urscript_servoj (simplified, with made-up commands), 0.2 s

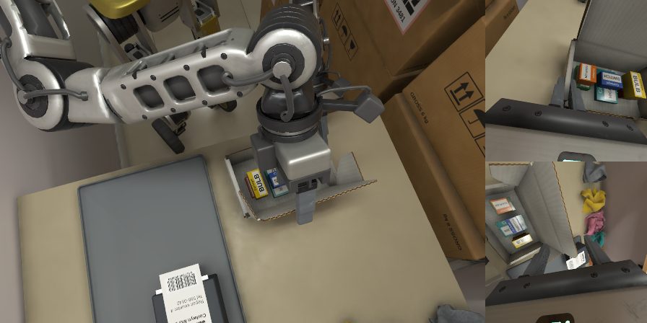R joints 68 18 -52 80 30 -102 -25, 611 -153 252, 48 -22 -85, 76 -37 53, 67. L joints 31 15 -49 85 11 -50 29, 570 24 56, 70 -30 -64, -39 -92 0, 9. Torso joints 467. Base. Camera 607 -250 642, -20 19 -96, 67 74 1
right: servoj([1.1802, 0.3063, -0.9131, 1.3948, 0.5199, -1.7759, -0.4409])
right: rq_move(100)
left: servoj([0.5462, 0.2602, -0.8582, 1.4858, 0.1855, -0.8749, 0.5087])
left: rq_move(234)
set_torso([0.467])
set_base([0.000, 0.000, 0.0000])

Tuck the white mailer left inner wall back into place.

right: servoj([1.1380, 0.3104, -0.9342, 1.3682, 0.5028, -1.7113, -0.4597])
right: rq_move(180)
left: servoj([0.5473, 0.2607, -0.8588, 1.4831, 0.1891, -0.8720, 0.5059])
left: rq_move(235)
set_base([0.000, 0.000, -0.0002])
